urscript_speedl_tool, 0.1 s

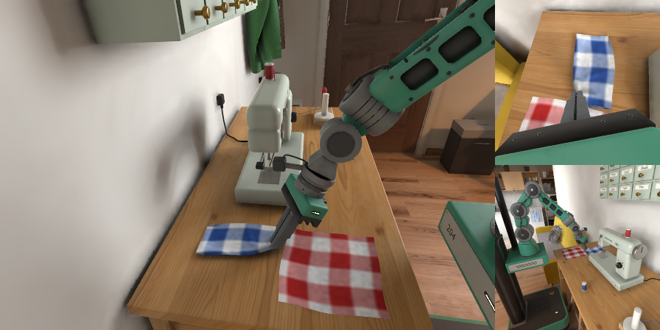R 36 477 448, -45 89 -8, -18 0 98, 2. Camera 511, -3 52 85, 100 6 0

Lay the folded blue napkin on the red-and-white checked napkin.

speedl(in_tool([-0.047, 0.029, -0.025, 0.15, -0.02, -0.22]), a=5)
rq_move(254)
